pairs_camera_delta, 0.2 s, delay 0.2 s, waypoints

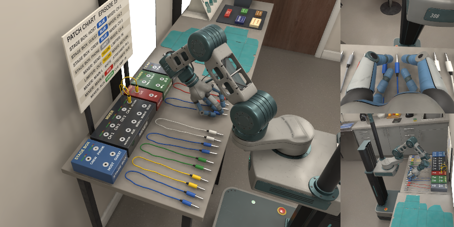R 201 -19 1308, 66 67 33, -70 71 -4, 36, tips 0 -28 158, 28 0 158, 0 27 157, -27 0 157. Base. Camera 1758, 2 -73 -68

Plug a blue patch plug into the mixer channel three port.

position x=+0 y=+1 z=+1 rotation rx=+0.1 ry=-0.1 rz=+0.1 grip=-6 thumb thumb_x=+0 thumb_y=+5 thumb_z=+0 index index_x=-6 index_y=+0 index_z=+0 middle middle_x=+0 middle_y=-5 middle_z=+0 ring ring_x=+5 ring_y=+0 ring_z=+0 | base forward=+0 left=+0 turn_left=+0.0
